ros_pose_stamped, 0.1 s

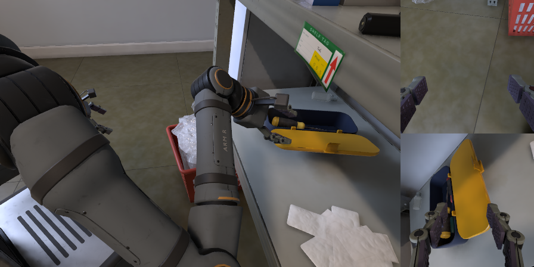R 492 -415 513, 63 -55 -55, -75 -24 -62, 57. L 398 224 279, 64 -23 -73, -46 -88 -13, 106. Camera 8 -505 871, 62 44 -66, 59 -81 2
right_pose: {position: {x: 0.4923, y: -0.4150, z: 0.5127}, orientation: {x: -0.627, y: 0.616, z: -0.475, w: 0.026}}
right_gripper: {position: 0.0568}
left_pose: {position: {x: 0.3976, y: 0.2245, z: 0.2787}, orientation: {x: 0.897, y: -0.248, z: 0.365, w: 0.026}}
left_gripper: {position: 0.1060}

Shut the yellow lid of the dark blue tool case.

right_pose: {position: {x: 0.4773, y: -0.4197, z: 0.5057}, orientation: {x: -0.566, y: 0.638, z: -0.518, w: 0.065}}
left_pose: {position: {x: 0.3977, y: 0.2246, z: 0.2785}, orientation: {x: 0.897, y: -0.248, z: 0.365, w: 0.025}}
